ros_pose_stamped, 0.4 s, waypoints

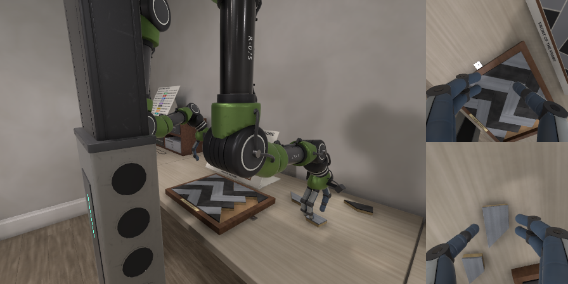R 463 -225 843, -3 0 -100, -99 16 3, 60, tips 0 -39 145, 12 38 146, -12 38 147. L 358 294 940, -2 1 -100, 79 -61 -2, 52, tips 0 35 145, 12 -34 146, -12 -34 146. Base. Camera -217 -501 1235, 61 76 -21, 78 -62 -1
right_pose: {position: {x: 0.4634, y: -0.2245, z: 0.8427}, orientation: {x: 0.648, y: -0.762, z: -0.009, w: 0.010}}
right_gripper: {position: 0.0596}
right_thumb: {thumb_x: 0.0000, thumb_y: -0.0386, thumb_z: 0.1453}
right_index: {index_x: 0.0115, index_y: 0.0385, index_z: 0.1462}
right_middle: {middle_x: -0.0115, middle_y: 0.0376, middle_z: 0.1468}
left_pose: {position: {x: 0.3579, y: 0.2939, z: 0.9402}, orientation: {x: -0.896, y: -0.444, z: 0.007, w: 0.010}}
left_gripper: {position: 0.0520}
left_thumb: {thumb_x: 0.0000, thumb_y: 0.0350, thumb_z: 0.1451}
left_index: {index_x: 0.0115, index_y: -0.0344, index_z: 0.1462}
left_middle: {middle_x: -0.0115, middle_y: -0.0338, middle_z: 0.1463}
base: {forward: 0.0000, left: 0.0000, turn_left: 0.000}

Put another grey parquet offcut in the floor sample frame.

right_pose: {position: {x: 0.4632, y: -0.2244, z: 0.8428}, orientation: {x: 0.650, y: -0.760, z: -0.008, w: 0.010}}
right_gripper: {position: 0.0602}
right_thumb: {thumb_x: 0.0000, thumb_y: -0.0389, thumb_z: 0.1457}
right_index: {index_x: 0.0115, index_y: 0.0381, index_z: 0.1461}
right_middle: {middle_x: -0.0115, middle_y: 0.0384, middle_z: 0.1462}
left_pose: {position: {x: 0.3116, y: 0.3807, z: 0.9610}, orientation: {x: -0.902, y: -0.431, z: 0.012, w: 0.015}}
left_gripper: {position: 0.0513}
left_thumb: {thumb_x: 0.0000, thumb_y: 0.0345, thumb_z: 0.1451}
left_index: {index_x: 0.0115, index_y: -0.0340, index_z: 0.1463}
left_middle: {middle_x: -0.0115, middle_y: -0.0335, middle_z: 0.1464}
base: {forward: 0.0000, left: 0.0005, turn_left: 0.000}
